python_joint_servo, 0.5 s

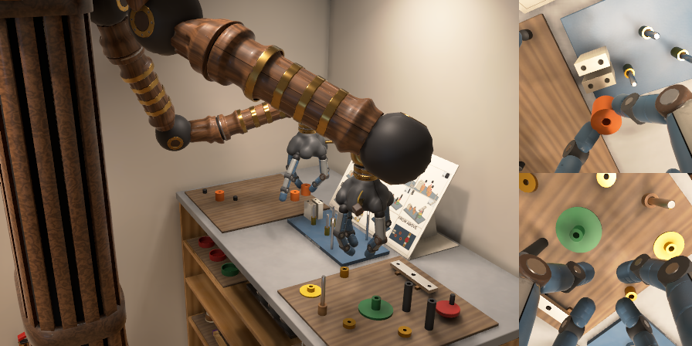R joints 59 69 -114 115 60 -79 -27, 541 -235 161, 0 0 -100, 0 100 0, 40, tips 0 -30 179, 30 0 179, 0 30 179, -30 0 179. L joints 38 25 -56 94 21 -108 136, 653 209 134, -1 1 -100, 41 -91 -1, 25, tips 0 23 177, 115 0 177, 0 -22 177, -122 0 175. Torso joints 604. Base. Camera -222 -1219 826, 42 83 -36, 89 -45 -1
right.servo_j([1.035, 1.208, -1.992, 2.007, 1.054, -1.372, -0.468])
right.gripper.move(0.040)
right.move_thumb(0.000, -0.030, 0.179)
right.move_index(0.030, 0.000, 0.179)
right.move_middle(0.000, 0.030, 0.179)
right.move_ring(-0.030, 0.000, 0.179)
left.servo_j([0.666, 0.443, -0.976, 1.648, 0.375, -1.890, 2.374])
left.gripper.move(0.025)
left.move_thumb(0.000, 0.023, 0.177)
left.move_index(0.115, 0.000, 0.177)
left.move_middle(0.000, -0.022, 0.177)
left.move_ring(-0.122, 0.000, 0.175)
torso.move(0.604)
base.move(0.000, 0.000, 0.000)

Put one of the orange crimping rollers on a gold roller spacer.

right.servo_j([1.035, 1.208, -1.992, 2.008, 1.054, -1.372, -0.467])
right.gripper.move(0.039)
right.move_index(0.029, 0.000, 0.179)
right.move_middle(0.000, 0.029, 0.179)
right.move_ring(-0.029, 0.000, 0.179)
left.servo_j([0.569, 0.448, -0.950, 1.602, 0.375, -1.854, 2.524])
left.gripper.move(0.010)
left.move_thumb(0.000, 0.006, 0.167)
left.move_index(0.116, 0.000, 0.177)
left.move_middle(0.001, 0.004, 0.161)
left.move_ring(-0.116, 0.000, 0.177)
